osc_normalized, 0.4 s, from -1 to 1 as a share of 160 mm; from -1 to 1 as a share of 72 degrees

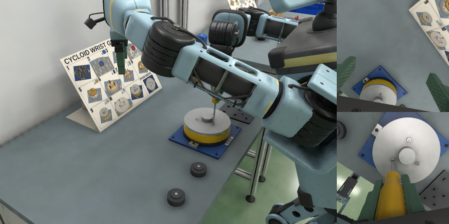R 356 36 192, 0 0 -100, 77 -64 0, 27. L 618 188 301, 0 0 -100, 60 -80 0, 110. Base. Camera 12 855 688, 46 -70 -54, -84 -54 0

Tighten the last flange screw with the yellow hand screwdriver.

[0.004, -0.001, -0.043, 0.000, 0.000, 0.000, 0.99, 0.000, 0.000, 0.000, 0.000, 0.000, 0.000, -0.99, 0.000, 0.000, 0.000]
